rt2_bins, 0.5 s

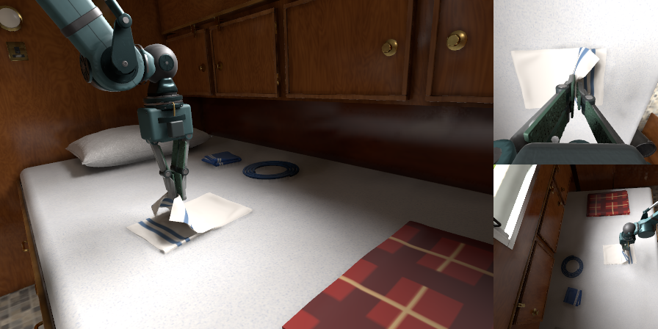R 633 30 742, -1 0 -100, -100 -6 1, 3. Camera 342 -669 1015, 57 77 -29, 79 -61 -7

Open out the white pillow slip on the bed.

0 172 122 187 127 126 122 247
